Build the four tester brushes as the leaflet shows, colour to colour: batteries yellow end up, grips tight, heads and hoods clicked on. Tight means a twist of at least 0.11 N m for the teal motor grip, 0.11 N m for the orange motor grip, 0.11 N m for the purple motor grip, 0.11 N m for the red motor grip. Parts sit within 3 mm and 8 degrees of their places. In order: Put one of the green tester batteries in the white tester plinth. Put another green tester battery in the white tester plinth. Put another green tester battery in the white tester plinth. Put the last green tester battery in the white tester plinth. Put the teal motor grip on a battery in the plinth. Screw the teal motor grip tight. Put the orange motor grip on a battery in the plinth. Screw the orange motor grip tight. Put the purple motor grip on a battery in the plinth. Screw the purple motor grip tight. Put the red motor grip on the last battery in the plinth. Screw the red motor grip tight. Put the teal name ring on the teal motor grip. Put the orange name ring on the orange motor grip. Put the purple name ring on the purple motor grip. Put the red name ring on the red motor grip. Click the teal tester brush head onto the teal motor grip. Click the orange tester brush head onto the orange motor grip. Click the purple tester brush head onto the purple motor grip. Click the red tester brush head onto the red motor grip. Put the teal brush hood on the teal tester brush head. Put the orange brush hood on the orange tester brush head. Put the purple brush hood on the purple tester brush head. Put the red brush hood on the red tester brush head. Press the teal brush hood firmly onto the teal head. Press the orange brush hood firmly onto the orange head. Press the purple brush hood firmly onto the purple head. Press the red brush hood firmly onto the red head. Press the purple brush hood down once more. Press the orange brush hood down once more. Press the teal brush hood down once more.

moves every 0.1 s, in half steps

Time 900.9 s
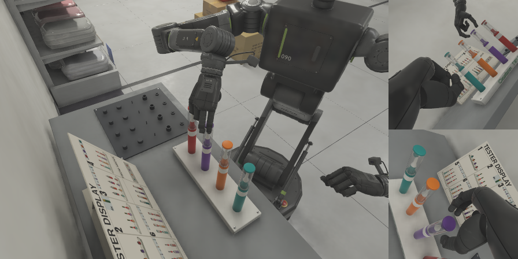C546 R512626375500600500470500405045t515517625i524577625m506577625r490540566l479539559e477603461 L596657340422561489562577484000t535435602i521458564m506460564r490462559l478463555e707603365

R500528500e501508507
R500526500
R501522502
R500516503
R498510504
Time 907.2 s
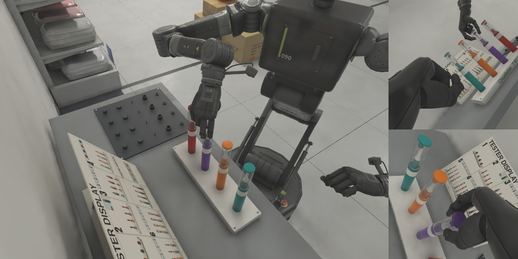C546 R513633374500600499470499405021t515529624i524565625m507566625r490542556l478542551e477606463 L596657340422561489562577484000t535435602i521458564m506460564r490462559l478463555e707603365

R498502501
R498504501
R498506501
R498506501
R498508501
R498508501
R498510501
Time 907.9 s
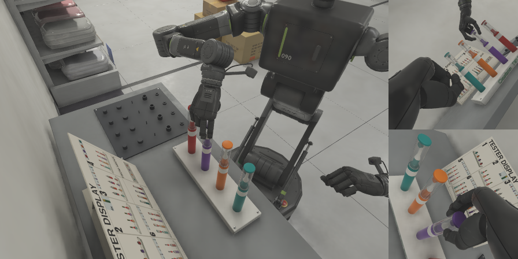C546 R512634374500600498470498405021t515529624i524564625m507566625r490542556l478542551e477606463 L596657340421561489562577484000t535435602i521458564m506460564r490462559l478463555e707603365

R498512501
R498514501
hold
R498516501
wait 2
R498514501t503524492i498490497m499488496
R498512501t503523493i498491497m499489496
R497510503t503521494
R497508503t503520494i499492498m500490497
R498506501
R498504501t503519495
R498500501
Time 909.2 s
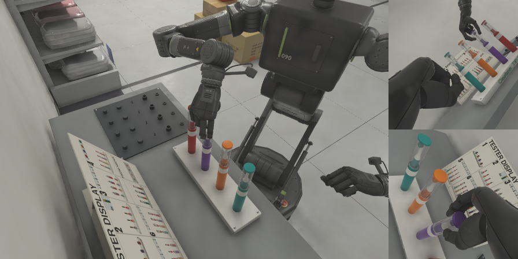C546 R512633374500600498470499405022t515529624i524565625m506566625r490542556l478542551e477607463 L596657340421561489562577484000t535435602i521458564m506460564r490462559l478463555e707603365

R498498501t503518495m499490497
R498498501
R498496501
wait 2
R500496503
hold
Rm500491496
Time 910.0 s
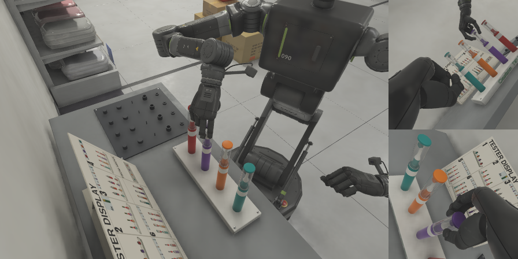C546 R512633375500600499470499405022t515529624i524565625m506566626r490542556l478542551e477606463 L596657340422561489562577485000t535435602i521458564m506460564r490462559l478463555e707603365

Rt502517495
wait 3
R498498501
R498500501
R500502503
hold
hold
Rt501513496i499494498m500493497
Rt500504499i500498499m500498499
Rt500499500i500501500m500501500
Rt500499500i500501500m500501500
Rt500498500i500502500m500501500
Rt500498500i500502500m500502500
Rt500494500i500506500m500506500r500499501l500499501
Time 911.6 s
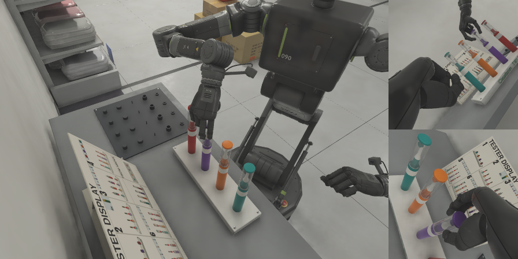C546 R512634375500600499470499405027t515526624i524568625m506568625r490542556l478542551e477607463 L596657340421561489562577485000t535435602i521458564m506460564r490462559l478463555e707603365

Rt500490500i500510500m500511500r501497503l500500503
Rt500492500i499508500m500508500r500498506l500499504
Rm501503500
Rr500500503l501498504
Rr500500502
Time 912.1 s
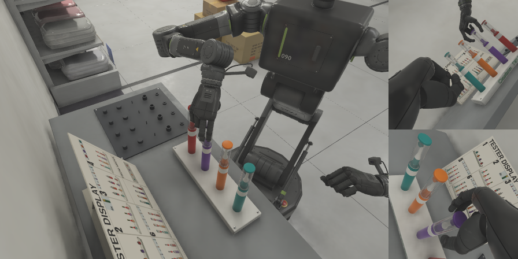C546 R512634375500600499470499405046t515517624i523577625m506577625r490540562l478540556e477607463 L596657340421561489562577484000t535435602i521458564m506460564r490462559l478463555e707603365

Rr500500502l501499503
Rr500500502
Rr500500502l500500502
Rr500500502l500500501
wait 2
R500490503
R500480503
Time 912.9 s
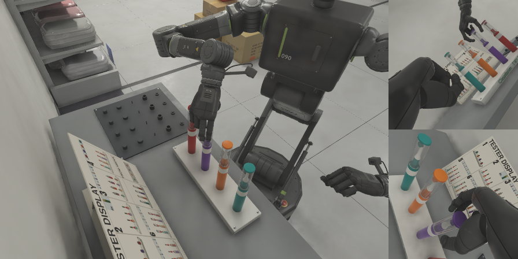C546 R512633375500600499470499405046t515516624i523577625m507577625r490540566l479539560e477606463 L596657340422561489562577484000t535435602i521458564m506460564r490462559l478463555e707603365

R500470500
R498462501
R498450501
R495446507
R485452523
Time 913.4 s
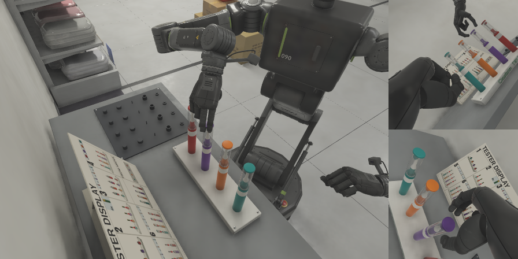C546 R512622375500600499470499405046t515516624i523577625m507577625r490540566l479539560e477601461 L596657340421561489562577485000t535435602i521458564m506460564r490462559l478463555e707603365

R472466541e486478543
R463482556e485484564
R462496562
R467500558
R470502548
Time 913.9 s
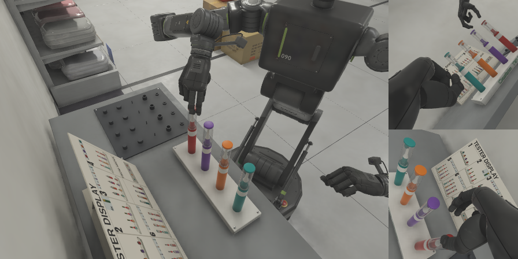C546 R504618388500600498470499405046t515516624i523577625m507577625r490540566l479539560e474598476 L596657340422561489562577484000t535435602i521458564m506460564r490462559l478463555e707603365

R476506537
R482510525
R490514516
R495514507
R498510501
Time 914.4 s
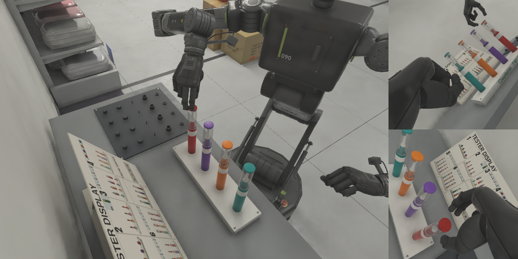C546 R500621394500600499470499405046t515516624i523577625m507577625r490540566l479539560e473599485 L596657340422561489562577484000t535435602i521458564m506460564r490462559l478463555e707603365

hold
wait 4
R499498498
hold
hold
hold
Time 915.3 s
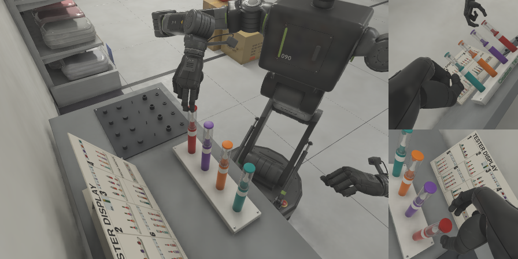C546 R500622393500600499470499405046t515516624i523577625m507577625r490540566l479539560e473600485 L596657340422561489562577484000t535435602i521458564m506460564r490462559l478463555e707603365

R500506500
R500514500
R500520500
R498524501
R498528501
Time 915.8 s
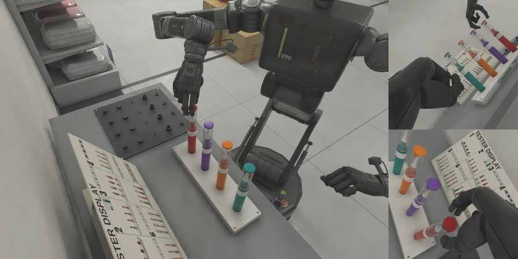C546 R500626393500600499470499405046t515516624i523577625m507577625r490540566l479539560e474601485 L596657340422561489562577484000t535435602i521458564m506460564r490462559l478463555e707603365

R498532501
R501528502
R501522502
R498516501
R497512500
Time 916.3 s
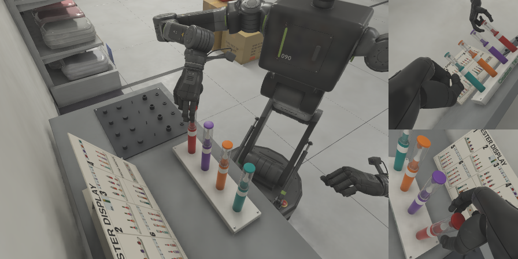C546 R500633393500600499470499405046t515516624i523577625m507577625r490540566l479539560e474604487 L596657340422561489562577484000t535435602i521458564m506460564r490462559l478463555e707603365

hold
R500500500
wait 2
Rt500505500i500496500m500495500
hold
Rt500505500i500496500m500495500
Rt500504500i500496500m500495500
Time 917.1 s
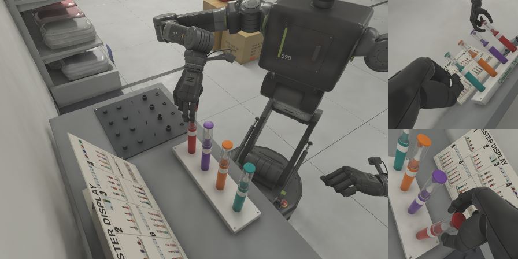C546 R500633393500600499470499405037t515521624i523573625m507572625r490540566l479539560e474604487 L596657340422561489562577484000t535435602i521458564m506460564r490462559l478463555e707603365

Rt500504500i500496500m500495500
Rt500504500i500496500m500495500
Rt500504500i500496500m500495500
Rt500505500i500496501m500495500
Rt500500499i500496501m500499500
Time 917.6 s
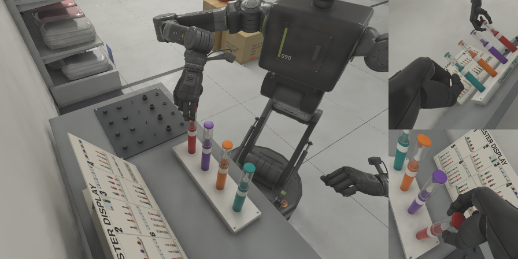C546 R500633393500600499470499405026t515525625i523567625m507566626r490540566l479539560e474604487 L596657340422561489562577484000t535435602i521458564m506460564r490462559l478463555e707603365

Ri500495500
Ri500493499
Rt500503500i500497499m500497499
Rt501509499i500496499m499495498r500501498l500500499
Rt501512498m499494498r500500497l501500497
Ri499495498r500500497
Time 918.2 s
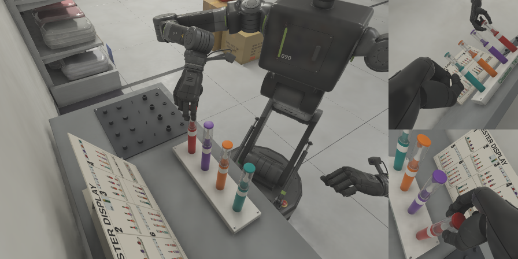C546 R500633393500600499470499405023t515526624i524563626m506565625r490540564l479539558e474604487 L596657340422561489562577484000t535435602i521458564m506460564r490462559l478463555e707603365

Ri499494498m500494498r500500497l501501497
R498498501r500500497
Rr500500497l500500498
R498496504r500500497l500500498
hold
Rt501511497r500501497l500501498
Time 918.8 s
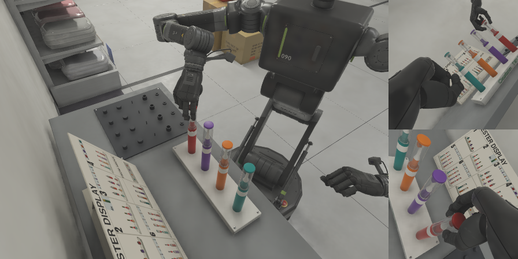C546 R500633393500600499470499405023t515526624i524563625m506564625r490540559l479540554e474604488 L596657340422561489562577484000t535435602i521458564m506460564r490462559l478463555e707603365

Rt501512497i499494498m500494498l500501498
hold
Rt501510498r500501499l500501499
R500498500l500501499
R500496500r500501499
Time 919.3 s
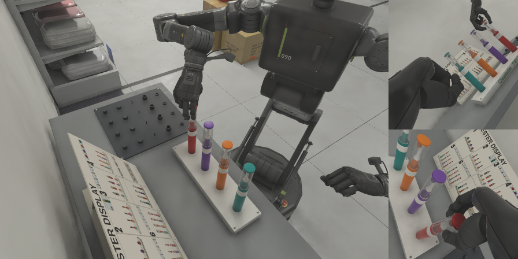C546 R500633393500600499470499405023t515526624i524563625m506564625r490542556l478542551e474604488 L596657340422561489562577484000t535435602i521458564m506460564r490462559l478463555e707603365

R500494500501500502500i499495499m500495498r499501499
R500492500
R500492500
R499494498
R499496498
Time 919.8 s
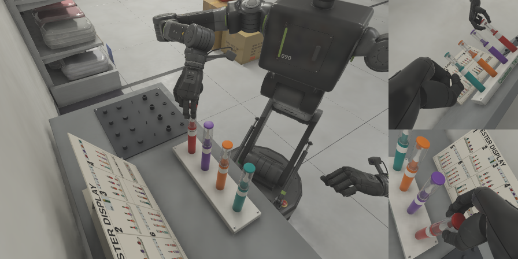C546 R500631393500600499470499405023t515526624i524563625m506564625r490542556l478542551e474604486 L596657340422561489562577484000t535435602i521458564m506460564r490462559l478463555e707603365

hold
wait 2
R500502500
hold
R498504501
hold
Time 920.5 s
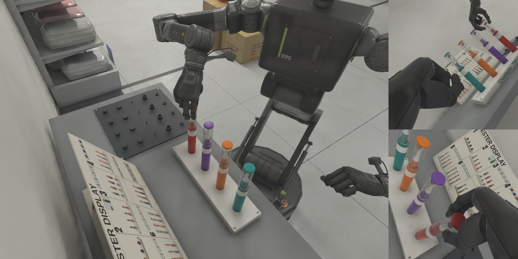C546 R500632393500600499470499405023t515526624i524563625m506564625r490542556l478542551e474604486 L596657340422561489562577484000t535435602i521458564m506460564r490462559l478463555e707603365

R498502501
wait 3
R501500502t501516496i498492498m500493498r500501500
R501502502t501519495i498491497m500492497
Rt501520494i498490497m500491497
R498504501
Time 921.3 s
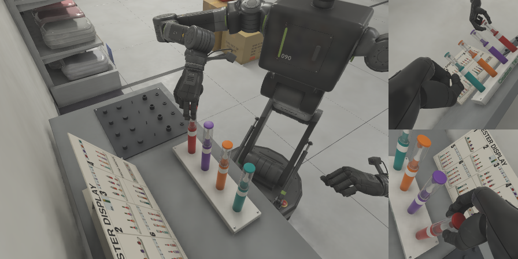C546 R500633393500600499470499405022t515527624i524563625m507564626r490543556l478542551e474604486 L596657340422561489562577484000t535435602i521458564m506460564r490462559l478463555e707603365

R500504503
R500504503
R500506503t502520494i498489497m499490496
Rt502521494m499489496
R498508501t503523492i498487495m499488495
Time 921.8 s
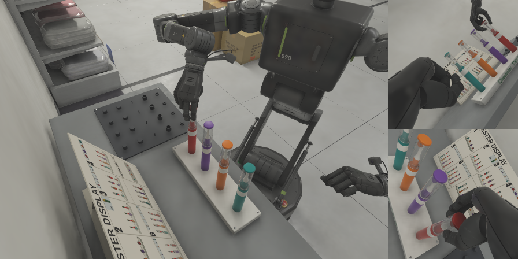C546 R500633393499600499470499405021t515527624i524563626m506564625r490543556l478542551e474605487 L596657340421561489562577484000t535435602i521458564m506460564r490462559l478463555e707603365

Rt503526491i498486495m499487495
R498510501
R498512501
hold
R498514501
R498516501
hold
R498516501
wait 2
R498514501t504524492i498488496m500489496
R498512501t504522493
R498510501t503521494i498489497m500490497
R498508501t503520494
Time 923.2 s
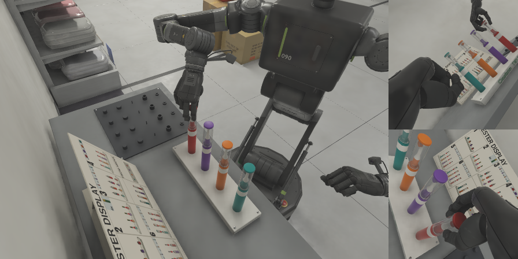C546 R500634393499600499470499405021t515527624i524562625m506564625r490543556l478542551e474605487 L596657340421561489562577484000t535435602i521458564m506460564r490462559l478463555e707603365

R500504500503500500500i498490497m500491497
R500502500t503519495
R500502500
R500500500
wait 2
Rt503515496i498492498m500493498
R498500501t502512497i498494498m500495498
Rt502509498i499495499
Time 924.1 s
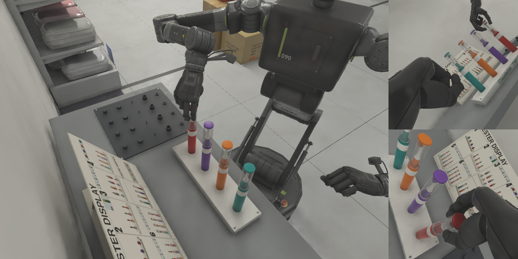C546 R500633393499600500470500405022t515526624i523563626m506564626r490543556l478542551e474605486 L596657340422561489562577484000t535435602i521458564m506460564r490462559l478463555e707603365

R497498500t502508499i500495499m500496499
Rt502507499i500496499r500500501l501499501
R498496501t501506499m500497499r500499502l501499502
Ri499497499r500499503
Rt501506499l500499502
R500496500t501505499r500499502
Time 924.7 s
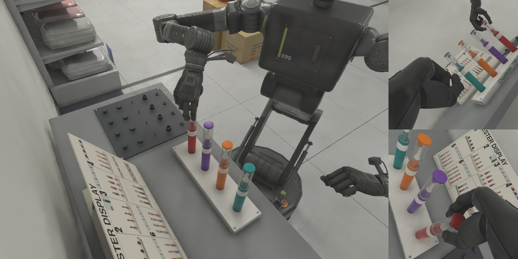C546 R500633393499600500470500405024t515525625i524563626m506564626r490542559l478540554e474604486 L596657340422561489562577484000t535435602i521458564m506460564r490462559l478463555e707603365

Rl500500502
Rr500500502
Ri500497499l501500501
Rt500505499r500500501
Rl501499501
hold
R500498503r500500501
R500500503
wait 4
Rt500502500i500499500m500499500
Rt500499500i500499500m500499500
Ri500501500m500501500
Rt500498500i500502500m500502500
Rt500498500i500503500m500503500
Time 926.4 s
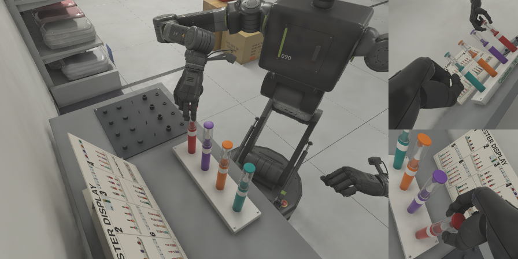C546 R500633393499600500470500405028t515523625i525565626m506567626r490541562l479539556e474605486 L596657340422561489562577484000t535435602i521458564m506460564r490462559l478463555e707603365

Rt500497500i500503500m500503500
Rt500493499i500510499m500508499r500500501l500500501
Rt500492499i499511499m500510499r500500502l500500502
Rt500496500r500500502
Rr500500502l500500502
hold
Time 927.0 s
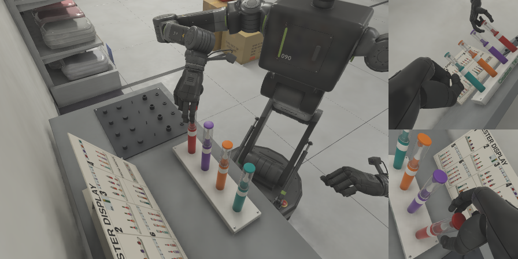C546 R500633393499600500470500405047t515516625i524577625m506578625r490541565l479539559e474605486 L596657340422561489562577484000t535435602i521458564m506460564r490462559l478463555e707603365

Rr500499501
Rr500499501
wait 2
R500490500
R500480500
R499470498
R499464498e496480493
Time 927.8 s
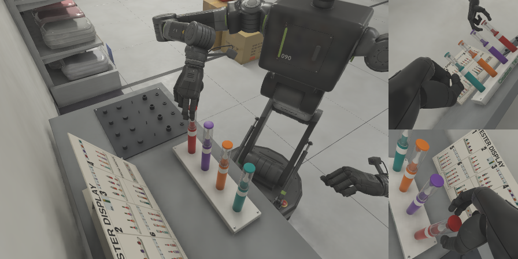C546 R500629393499600500470500405047t515516625i524577625m506578625r490540566l479539559e474603485 L596657340422561489562577484000t535435602i521458564m506460564r490462559l478463555e707603365

R499454498
R500448497
R512454480
R525468461
R535484448
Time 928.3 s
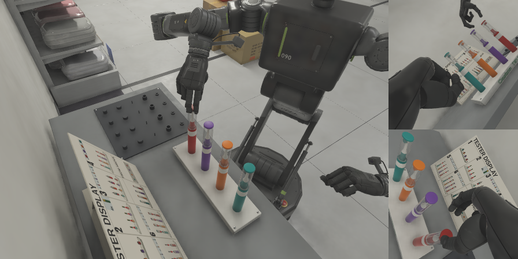C546 R504618387499600500470500405047t515516625i524577625m506578625r490540566l479539559e474599477 L596657340422561489562577484000t535435602i521458564m506460564r490462559l478463555e707603365

R537496444
R534500449
R529500456
R519504466
R515510477
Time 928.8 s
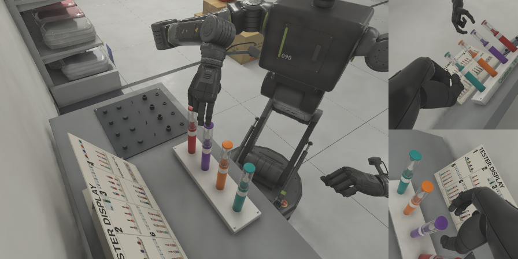C546 R511619375499600500470500405047t515516625i524577625m506578625r490540566l479539559e477599461 L596657340422561489562577485000t535435602i521458564m506460564r490462559l478463555e707603365

R508514488
R502514496
R498510501
hold
hold
hold
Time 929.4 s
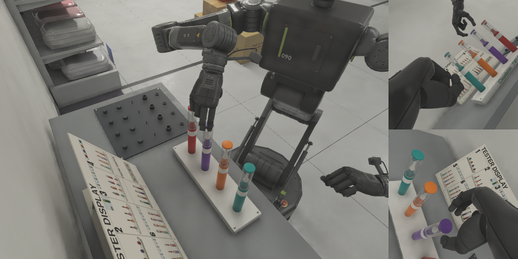C546 R512622374499600500470500405047t515516625i524577625m506578625r490540566l479539559e477601459 L596657340422561489562577484000t535435602i521458564m506460564r490462559l478463555e707603365

R498506501t500501500i500499501m500499500
R498512501t500502500i500498501m500498500
R500520503t501504500i500499500r500500499
R498524504t500502500i500498500m500498500r500500501e498506510
R498528504t500503500i500497500r500500499
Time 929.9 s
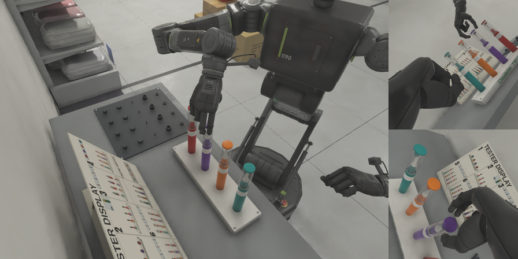C546 R512627374499600500470500405041t515519625i524575626m506575625r490540566l479539559e477602460 L596657340421561489562577485000t535435602i521458564m506460564r490462559l478463555e707603365

R498530504t500501500i500498500m500498500r500500501
R500528503m500499500
R500522503m500499500
R500516503
R498512504
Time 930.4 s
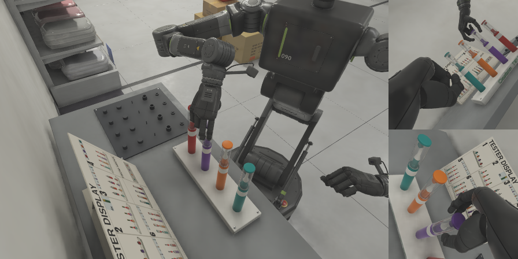C546 R512633374499600500470500405039t515520625i524574626m506574625r490540566l479539559e477605462 L596657340421561489562577484000t535435602i521458564m506460564r490462559l478463555e707603365

R497506503
hold
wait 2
Rt500505500i500494500m500495500
hold
Rt500505500i500494500m500495500
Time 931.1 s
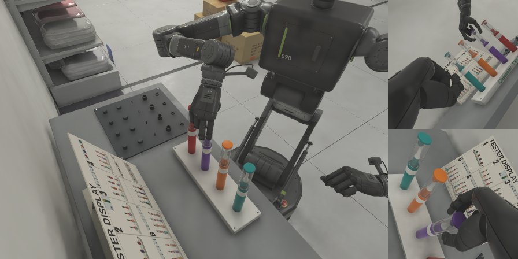C546 R512634374499600500470500405031t515524625i524569626m506570625r490540566l479539559e477606462 L596657340422561489562577484000t535435602i521458564m506460564r490462559l478463555e707603365

Rt500505500i500494500m500495500
Rt500505500i500494500m500495500
Rt500501500i500499500m500495500
Rt500504499i500497499m500499499r500500499
Rm500500499r500500498l500500499
Rr500500497l500500498
R500498503
Rr500501498
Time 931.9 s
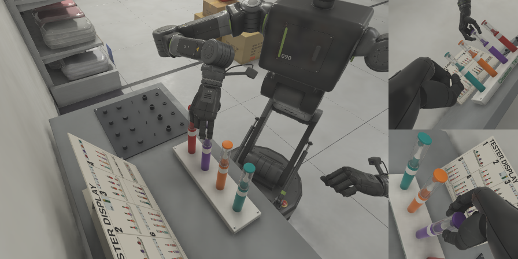C546 R512633374499600500470500405024t515527625i524565626m506567625r490540563l479539557e477606462 L596657340421561489562577485000t535435602i521458564m506460564r490462559l478463555e707603365

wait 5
R498496501
hold
hold
R500496503
hold
hold
hold
R498498501
hold
hold
hold
hold
Rt501502500i499499500
Rt500501500i500501500m500501500
Rt500499500
Rt500498500i500502500m500502500
Rt500497500i500502500m500503500
Rt500497500i500503500m500503500
Rt500493500i500509500m500508500r500500502l500500501
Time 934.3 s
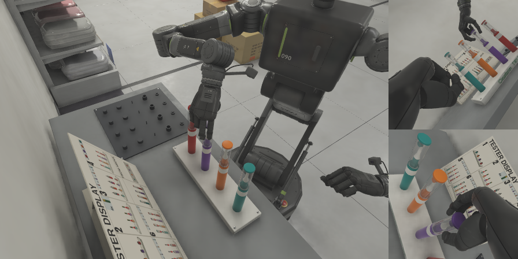C546 R512633374499600500470500405031t515523625i524568626m506570625r490541563l479539557e477606462 L596657340422561489562577484000t535435602i521458564m506460564r490462559l478463555e707603365

Rt500493499i500509499l500500502
Rm500505500r500500502
hold
Rt500499500r500499501
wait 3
R498490504
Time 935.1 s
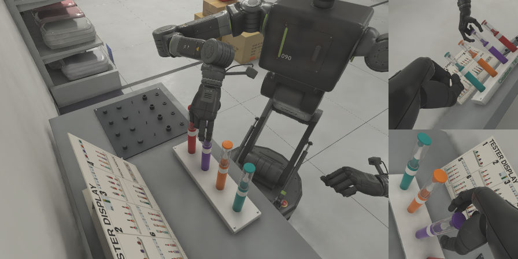C546 R512633374499600500470500405046t515516624i524577625m506577625r490540566l478539559e477606462 L596657340421561489562577485000t535435602i521458564m506460564r490462559l478463555e707603365

R498480504
R498470501
R500462500
R498452501
R499448498
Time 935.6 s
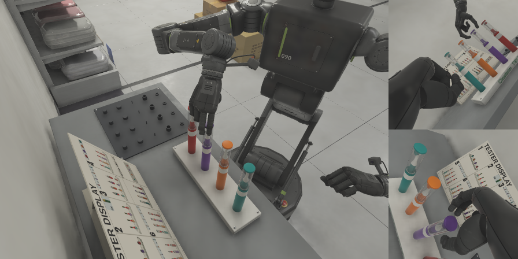C546 R512625374499600500470500405046t515516624i524577625m506577625r490540566l478539559e477602460 L596657340421561489562577485000t535435602i521458564m506460564r490462559l478463555e707603365

R512456480
R526468459
R535484445
R537494441e526488437
R535498448e526488443
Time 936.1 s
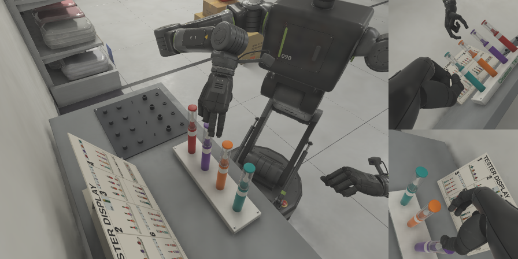C546 R519618364499600500470500405046t515516624i524577625m506577625r490540566l478539559e482598447 L596657340422561489562577485000t535435602i521458564m506460564r490462559l478463555e707603365

R529498456
R522506467
R517510476
R508514488
R500512497
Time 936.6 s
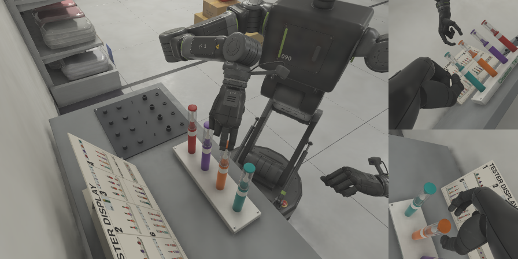C546 R524621355499600500470500405046t515516624i524577625m506577625r490540566l478539559e486598439 L596657340422561489562577485000t535435602i521458564m506460564r490462559l478463555e707603365

R497506503
hold
hold
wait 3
R501498504
hold
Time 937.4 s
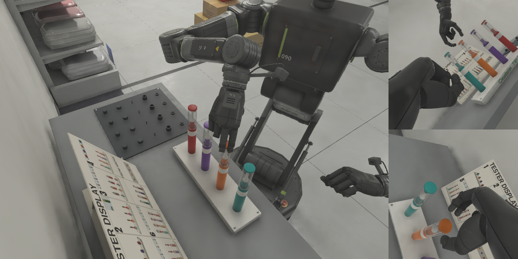C546 R524622355499600500470500405046t515516624i524577625m506577625r490540566l478539559e486599439 L596657340422561489562577485000t535435602i521458564m506460564r490462559l478463555e707603365

hold
hold
R497504503t500501500i499499500
R498512504t500502500i499498500m500499500
R498520504t500503500i500499500
R497524503t500502500i500499500m500498500
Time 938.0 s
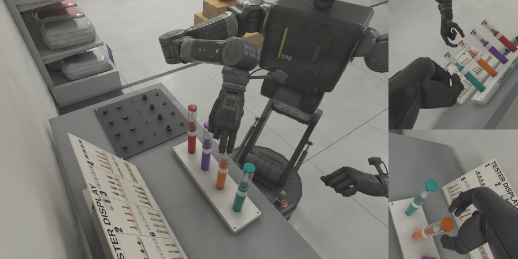C546 R524624355499600500470500405044t515518624i523576625m506576625r490540566l478539559e486600440 L596657340422561489562577485000t535435602i521458564m506460564r490462559l478463555e707603365

R497528503t500503500
R498530504r500501499l501500499
R498528504t500499500i500501500r500500501l500500501
R500522503t500502500i500499500m500498500r500500499l500500499
R500516503t500501500m500499500r500500501l500500501
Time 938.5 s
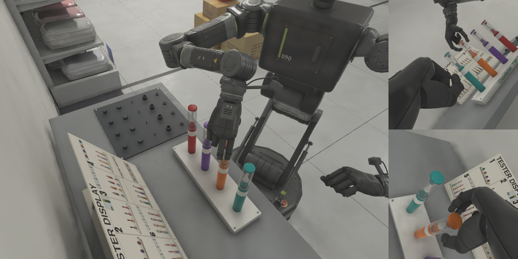C546 R524631356499600500470500405041t515520624i524576625m506574625r490540566l479539559e486604441 L596657340422561489562577485000t535435602i521458564m506460564r490462559l478463555e707603365

R500510503t500503500m500499500r500500499l501500500
R497504503m500499500r500500499l500500499
Rt500499500i500499500m501500500r500500501l500500501
Rm500501500r500500501l500500501
Rm500501500
Rt500502500i500499500m500497500
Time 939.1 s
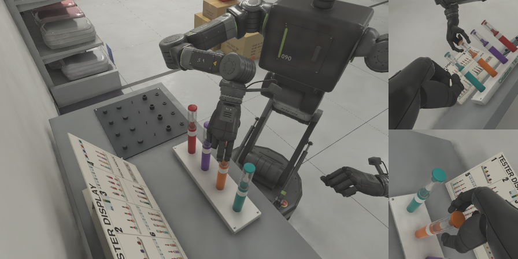C546 R524633356499600500470500405039t515520624i524574625m506574625r490540566l479539560e486605442 L596657340422561489562577485000t535435602i521458564m506460564r490462559l478463555e707603365

Rt500504500i500496500m500495500
Rt500504500m500495500
Rt500504500i500497500m500495500
Rt500504500i500497500m500495500
Rt500504500i500497500m500495500
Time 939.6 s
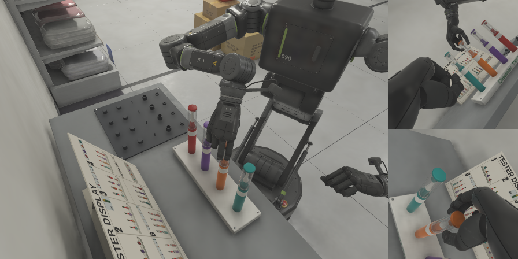C546 R524633356499600500470500405027t515526624i523569625m506566625r490540566l479539560e486605442 L596657340422561489562577485000t535435602i521458564m506460564r490462559l478463555e707603365

Rt500504500i500497500m500495500
Rt500499500i500497501m500500499
Rt500503499i500501500m500498499r500500499l500500499
Ri500501500r500500498l500500498
hold
Rr500501498l500500498
Rt500502500
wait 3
R501498502
hold
hold
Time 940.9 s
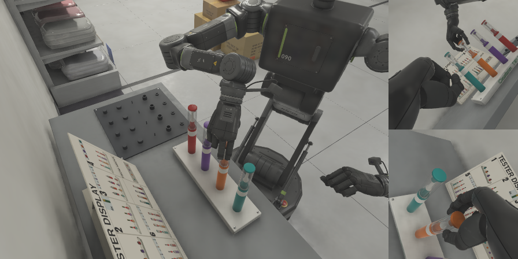C546 R524633356499600500470500405025t515527624i524569625m507565625r490541563l478539557e486605441 L596657340422561489562577485000t535435602i521458564m506460564r490462559l478463555e707603365

R500496503
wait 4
R501496502
hold
hold
R500496503
hold
hold
R500498503
R500500503
hold
hold
Rm500498500r500500499
Rt500501500m500499500r500500499
Rt500499500i500501500m500501500r500500501
Rt500498500i500502500r500500501
Rt500498500i500503500m500502500
